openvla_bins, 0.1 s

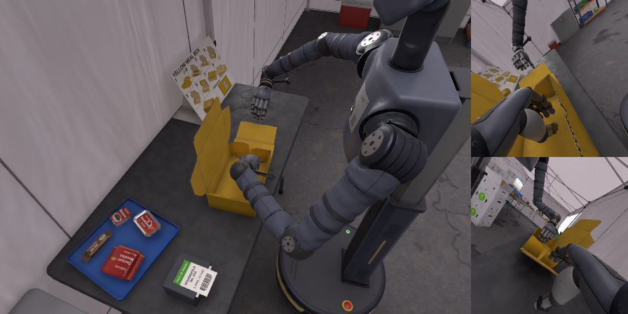R 128 -194 1408, -12 95 30, -25 26 -93, 85, tips 15 -3 124, 21 96 126, 3 97 126, -13 98 122, -28 98 105. L 75 67 1223, 8 53 85, -27 83 -49, 17, tips 14 -31 124, 21 -62 125, 4 -63 125, -12 -63 121, -27 -65 110. Base. Camera 1759, -3 -68 -73

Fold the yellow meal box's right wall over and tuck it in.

129 127 130 128 128 128 225 128 128 128 128 128 128 128 128 128 128 128 128 128 128 128 125 121 131 133 129 127 43 128 128 128 128 128 128 128 128 128 128 128 128 128 128 128 128 128 128
